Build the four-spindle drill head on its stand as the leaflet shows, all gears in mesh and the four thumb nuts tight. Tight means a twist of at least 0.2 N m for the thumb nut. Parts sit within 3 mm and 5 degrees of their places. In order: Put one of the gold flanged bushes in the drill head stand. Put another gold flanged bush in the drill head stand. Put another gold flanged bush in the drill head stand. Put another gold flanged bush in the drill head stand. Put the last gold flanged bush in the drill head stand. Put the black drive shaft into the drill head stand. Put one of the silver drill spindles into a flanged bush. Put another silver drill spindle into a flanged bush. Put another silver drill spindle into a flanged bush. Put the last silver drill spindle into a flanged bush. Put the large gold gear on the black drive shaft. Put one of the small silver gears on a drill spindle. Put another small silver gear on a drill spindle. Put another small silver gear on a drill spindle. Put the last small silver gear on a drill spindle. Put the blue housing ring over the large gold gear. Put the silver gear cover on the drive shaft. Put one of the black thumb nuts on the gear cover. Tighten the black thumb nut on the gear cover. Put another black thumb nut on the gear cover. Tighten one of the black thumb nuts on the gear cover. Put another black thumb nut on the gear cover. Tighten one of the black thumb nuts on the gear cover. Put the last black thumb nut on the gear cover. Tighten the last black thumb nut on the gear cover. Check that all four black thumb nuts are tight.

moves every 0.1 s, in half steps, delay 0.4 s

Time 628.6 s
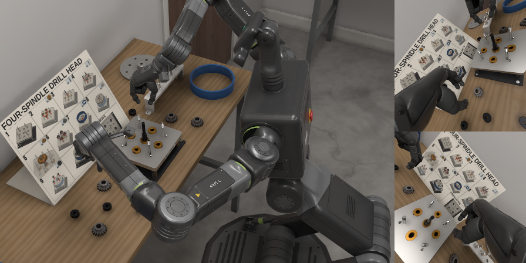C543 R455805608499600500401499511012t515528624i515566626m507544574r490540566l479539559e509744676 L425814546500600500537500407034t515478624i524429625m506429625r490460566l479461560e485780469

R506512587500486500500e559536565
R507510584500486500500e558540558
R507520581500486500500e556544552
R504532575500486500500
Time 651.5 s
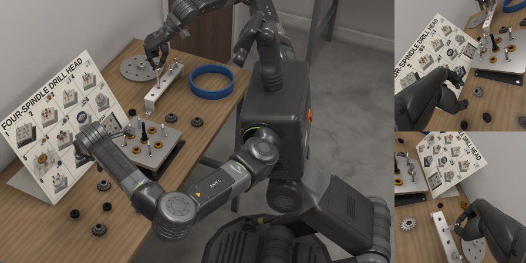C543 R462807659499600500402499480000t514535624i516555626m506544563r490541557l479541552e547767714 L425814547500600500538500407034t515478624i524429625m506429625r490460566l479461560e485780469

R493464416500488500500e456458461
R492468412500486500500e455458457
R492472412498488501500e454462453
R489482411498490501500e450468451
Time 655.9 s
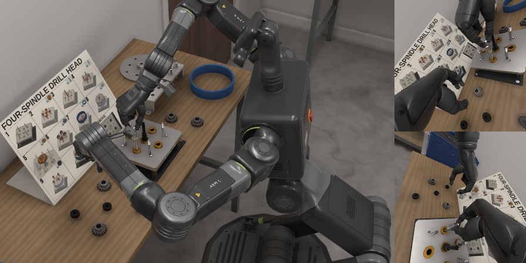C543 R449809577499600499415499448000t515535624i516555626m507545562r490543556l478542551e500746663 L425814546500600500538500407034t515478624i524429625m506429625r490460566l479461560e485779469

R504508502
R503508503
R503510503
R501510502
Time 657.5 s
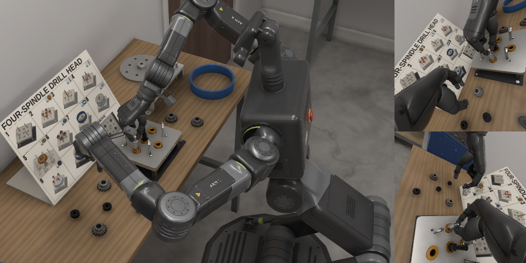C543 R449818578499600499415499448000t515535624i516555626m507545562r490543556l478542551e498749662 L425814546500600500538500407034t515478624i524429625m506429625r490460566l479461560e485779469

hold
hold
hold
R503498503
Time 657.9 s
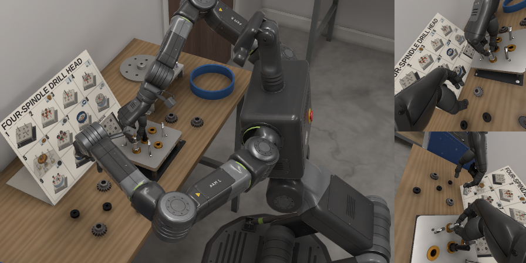C543 R449820578499600499415499448000t515535624i516555626m507545562r490543556l478542551e498749662 L425814546500600500538500407034t515478624i524429625m506429625r490460566l479461560e485779469

hold
hold
R504496502
hold
hold
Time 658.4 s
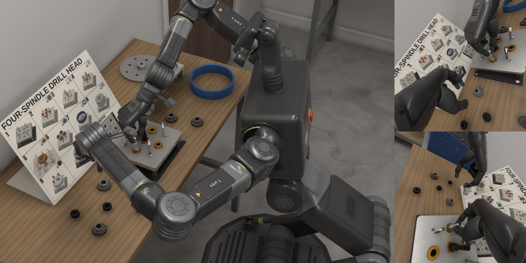C543 R449820578499600499415499448000t515535624i516555626m507545562r490543556l478542551e498749662 L425814546500600500537500407034t515478624i524429625m506429625r490460566l479461560e485779469

hold
R503500503t501509497i501492497
Rt500503499i500497499
Rt500499500i500501500
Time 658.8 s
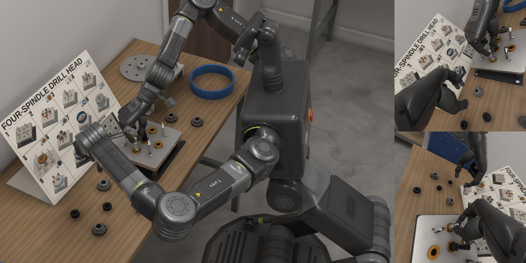C543 R449820578499600499415499448000t515535624i516555626m507545562r490543556l478542551e498749662 L425814546500600500538500407034t515478624i524429625m506429625r490460566l479461560e485779469

Rt500499500i500501500
Rt500498500i500502500
Rt501498500i500502500
Rt500495500i499507500m500500502r500499501l500499501
Rm500497504r500497503
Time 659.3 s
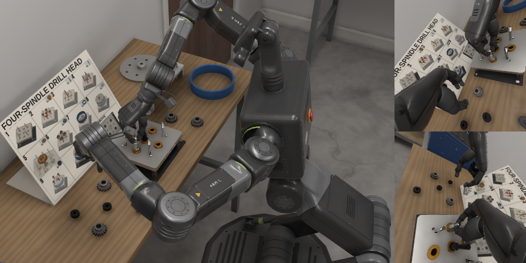C543 R449820578499600499415499448001t515534624i516556626m507545562r490543556l478542551e498750663 L425814546500600500538500407034t515478624i524429625m506429625r490460566l479461560e485779469

Rt499498500m500499505r500498506l500499504
Rm500499508l500499504
Rt500501500r500500503l501499506
Ri500500499m500500505r500500502
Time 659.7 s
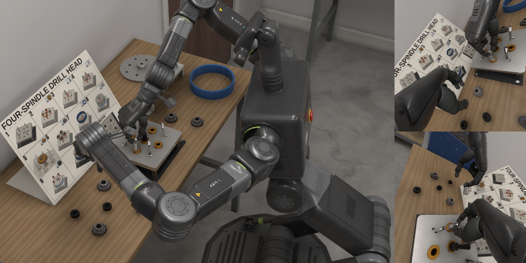C543 R449820578499600499415499448006t516531624i516559626m507545563r490543556l478541551e498750663 L425814546500600500538500407034t515478624i524429625m506429625r490460566l479461560e485779469

Rr500500502l501499504
Rm500500502r500500502l500500502
Rr500500502
R501496502r500500502
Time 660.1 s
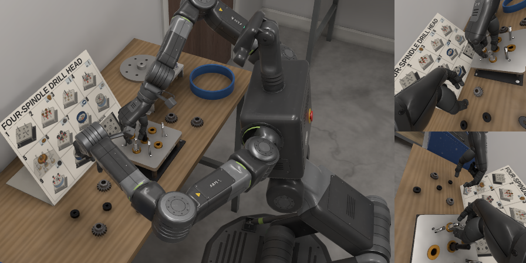C543 R449820578499600499415499448009t515529624i515564626m507543571r490540562l478540556e498750663 L425814546500600500538500407034t515478624i524429625m506429625r490460566l479461560e485779469

R501486502
R503472500
R502454499500502500500
R501440504
R507434523502504499500
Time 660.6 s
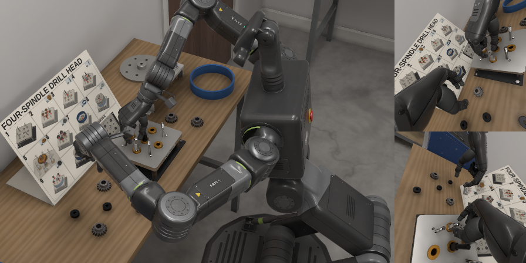C543 R449820578499600499415499448009t515530624i515564625m507543574r490540565l479539559e498750663 L425814546500600500538500407034t515478624i524429625m506429625r490460566l479461560e485779469

R515438548502510499500
R522460568500514500500
R525484584500516500500e545486559
R524498593500516500500e546492563
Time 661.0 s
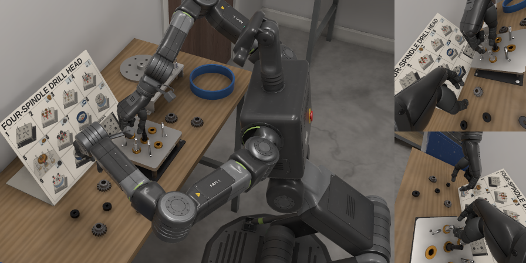C543 R449812578499600499414499449009t515530624i515564625m507543574r490540566l479539559e500747663 L425814546500600500537500407034t515478624i524429625m506429625r490460566l479461560e485779469

R524498593500516500500e548498564
R526498591502516499500e549504563
R527500590502516499500e552510561
R526500591502516499500e555512561
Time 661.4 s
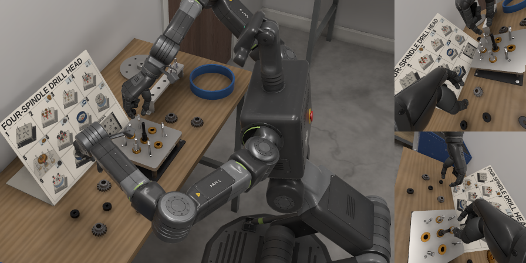C543 R452803591500600500410500456009t515530624i515564625m507543574r490540566l479539559e508743673 L425814546500600500537500407034t515478624i524429625m506429625r490460566l479461560e485779469

R524496593500518500500
R526498594500518500500
R526502594500516500500t500499500
R523506594502516499500e559528550
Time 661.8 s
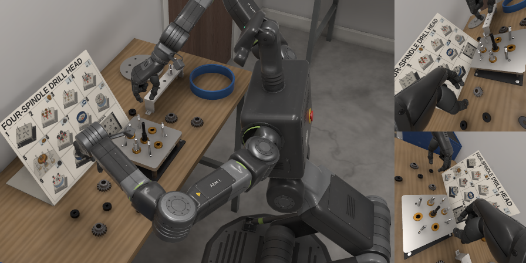C543 R457804610500600500405500467009t515530624i515564625m507543574r490540566l479539559e519744687 L425814546500600500538500407034t515478624i524429625m506429625r490460566l479461560e485779469

R522510592502518499500i500501500e559528544
R520512591502520499500t500499500e558532540
R519512589500520500500t500499500i500502500e555540539
R520512591501518502500t500499500e558544537
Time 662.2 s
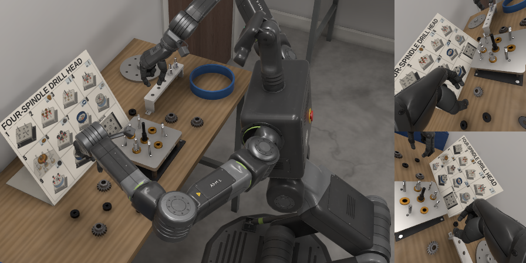C543 R462804629499600499402499479009t515530624i515564625m507543574r490540566l479539559e532749700 L425814546500600500538500407034t515478624i524429625m506429625r490460566l479461560e485779469

R523510591501518502500t500498500e557550535
R523514594502518499500e556558531
R520518594502518499500i499501500
R519530586502518499500i500501500
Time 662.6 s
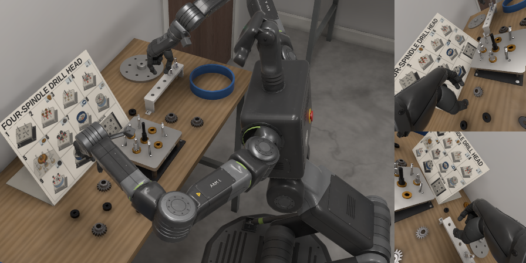C543 R466806648500600500400500493011t515528624i515565625m507543574r490540566l479539559e544756709 L425814546500600500538500407034t515478624i524429625m506429625r490460566l479461560e485779469

R516534576500516500500
R512550551500512500500
R507556520
R501546502
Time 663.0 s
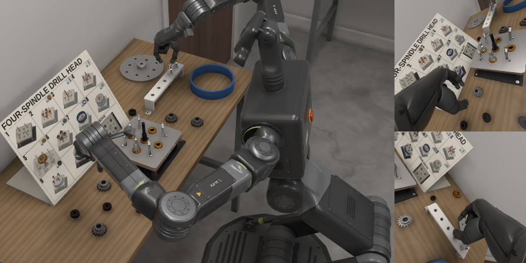C543 R470810668500600500400500506013t515527624i515566625m507543574r490540566l479539559e557768716 L425814546501600500538500407034t515478624i524429625m506429625r490460566l479461560e485780469

R500530497
R503514497
hold
R502498499
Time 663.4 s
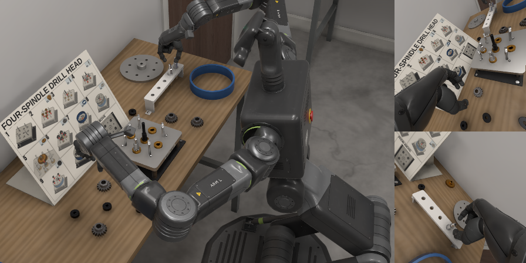C543 R473820679500600500401500514013t515527624i515567625m507543574r490540566l479539559e563777719 L425814547500600500538500407034t515478624i524429625m506429625r490460566l479461560e485779469

hold
hold
hold
hold
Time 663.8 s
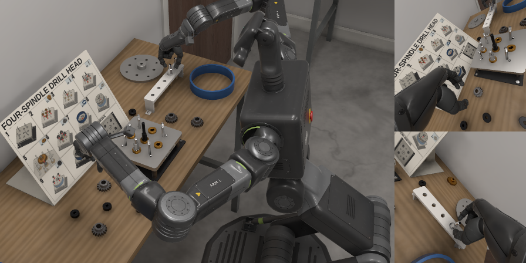C543 R473824679500600500401500514013t515527624i515567625m507543574r490540566l479539559e563778719 L425814547500600500537500407034t515478624i524429625m506429625r490460566l479461560e485779469

hold
hold
R500498500
R496498501
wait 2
R502498499
Rt501505500i500496500
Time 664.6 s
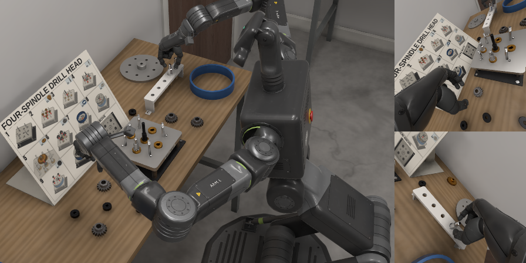C543 R472824679500600500401500514013t515527624i515567625m507543574r490540566l479539559e563778719 L425814547500600500538500407034t515478624i524429625m506429625r490460566l479461560e485779469

hold
hold
Rt500504500i500496500
Rt500504500
Ri500496500
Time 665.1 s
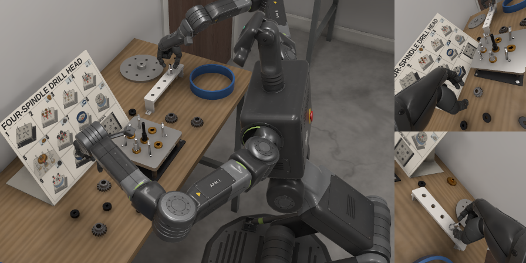C543 R471824679500600500401500514010t515529624i516565625m507543574r490540566l479539559e562778719 L425814547500600500538500407034t515478624i524429625m506429625r490460566l479461560e485779469

Rt499504500i500496500
Rt500504500i501496500
Rt500504500i501496500
Rt500502499i500498499
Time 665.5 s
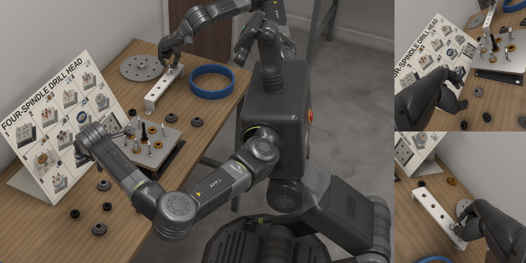C543 R471824679500600500401500514003t515534624i516561625m507543574r490540566l479539559e562778719 L425814547500600500538500407034t515478624i524429625m506429625r490460566l479461560e485779469

Rt501506498i501494498m500500499r500500499l500500499
Rt501510496i501490496m500500497r500500497l500500497
Rt501511496l501500497
Rt501511496i502490496m500500497r500500497
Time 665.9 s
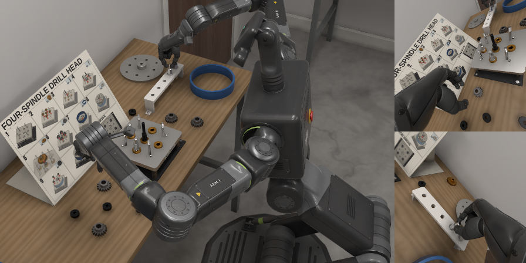C543 R472824679500600500401500514000t515536625i516558626m507543574r490540566l479539559e562778719 L425814547500600500538500407034t515478624i524429625m506429625r490460566l479461560e485779469

Rm500500497r500500497l501501498
Rm500500497l500500498
Rm500500497r500500497l500500498
Rt501510497m500500497r500500497l500500498
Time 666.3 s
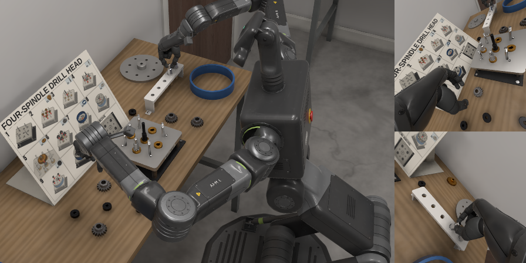C543 R471825679500600500401500514000t515537624i516557625m507544571r490540563l479539557e562778719 L425814547500600500537500407034t515478624i524429625m506429625r490460566l479461560e485779469

hold
Rm500500497r500501498l500501498
R502496499
hold
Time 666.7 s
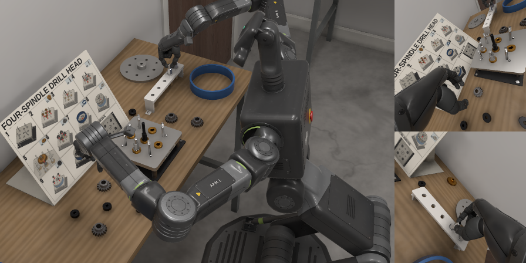C543 R471825679500600500401500514000t515537624i517557625m507544568r490540560l479540554e562778719 L425814547500600500538500407034t515478624i524429625m506429625r490460566l479461560e485779469

Rt502511497i501490497m500501498r499501499l500501499
R502498499
R502496499
R502486499r500501499
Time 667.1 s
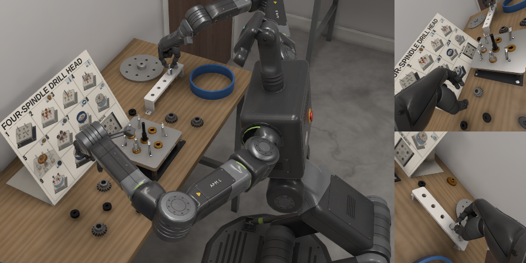C543 R471824679500600500401500514000t515537624i517557625m507544565r491541558l479541552e562778719 L425814547500600500538500407034t515478624i524429625m506429625r490460566l479461560e485779469

R502472499
R502454499
R502438499
R503418497
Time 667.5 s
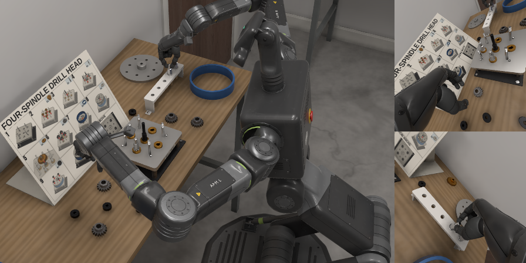C543 R471824679500600500401500514000t515537624i516557625m507545563r490542557l478542551e562778719 L425814547500600500538500407034t515478624i524429625m506429625r490460566l479461560e485779469

R503408495
R504408480
R504420462
R505442438502498499500
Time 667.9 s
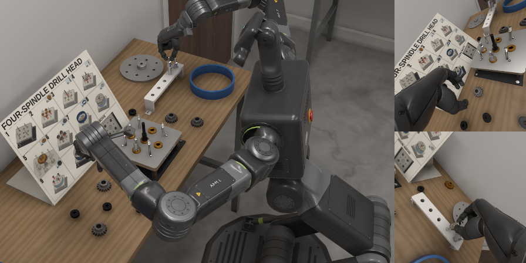C543 R471814679500600500401500514000t515537624i516557625m507545563r490542556l478542551e562776718 L425814547500600500538500407034t515478624i524429625m506429625r490460566l479461560e485779469

R504464420e465444478
R504476410500498500500e461442473
R501476409e457442468
R501474406e453442464
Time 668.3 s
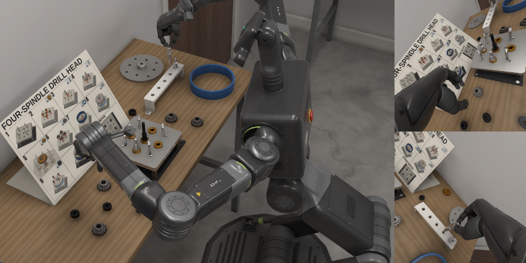C543 R472797673500600500401500514000t515537624i516557625m507545563r490542556l478542551e559768716 L425814547500600500538500407034t515478624i524429625m506429625r490460566l479461560e485779469

R502474408500498500500e453442458
R504472407
R502472408e444458453
R500478408
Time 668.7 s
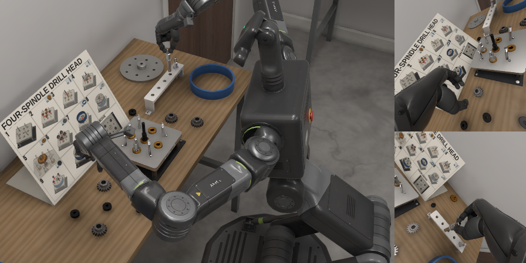C543 R472792655500600501401500513000t515537624i516557625m507545563r490542556l478542551e551757711 L425814546500600500538500407034t515478624i524429625m506429625r490460566l479461560e485779469

R497486408497498500500
R494494407
R494498407
R491498404500500500500e450460421
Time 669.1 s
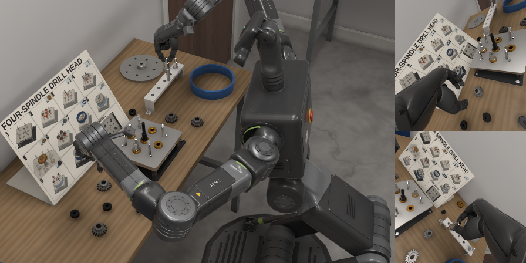C543 R472786635500600501401500512000t515537624i516557625m507545563r490542556l478542551e540745701 L425814546500600500538500407034t515478624i524429625m506429625r490460566l479461560e485779469

R490498406e455464417
R490498406e459470416
R491500407e461478415
R492500409e464482415
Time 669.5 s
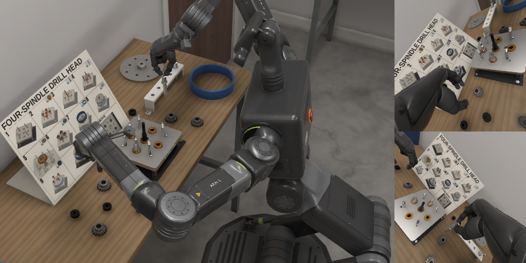C543 R470786615500600500401500512000t515537624i516557625m507545563r490542556l478542551e528737688 L425814546500600500538500407034t515478624i524429625m506429625r490460566l479461560e485779469

R494508413e466490418
R495536433e468500435
R496564459
R498574483
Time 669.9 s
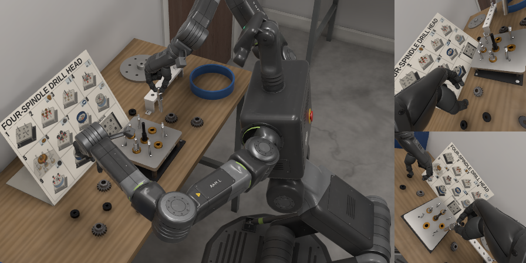C543 R468786595500600501401500512000t515538624i516557625m507545563r490542556l478542551e519731670 L425814546500600500538500407034t515478624i524429625m506429625r490460566l479461560e485779469

R503568497
R505548503
R504530502
R503514500
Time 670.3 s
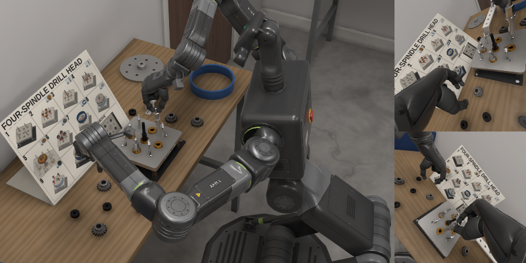C543 R466795582500600501401500512000t515538624i516557625m507545563r490542556l478542551e512730656 L425814546500600500538500407034t515478624i524429625m506429625r490460566l479461560e485779469

hold
hold
R503496503
hold
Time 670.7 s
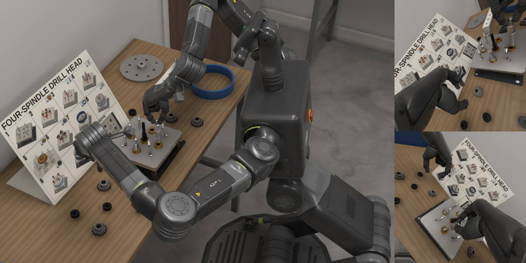C543 R466805582500600500401500512000t515538624i516557625m507545563r490542556l478542551e508733654 L425814546500600500538500407034t515478624i524429625m506429625r490460566l479461560e485779469

hold
R503498503
hold
hold
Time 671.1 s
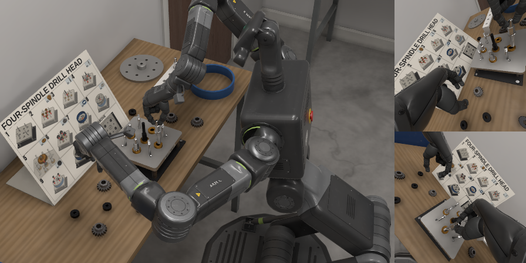C543 R467805582500600500401500512000t515538624i516557625m507545563r490542556l478542551e508734654 L425814546500600500538500407034t515478624i524429625m506429625r490460566l479461560e485779469

hold
R501496502
hold
hold
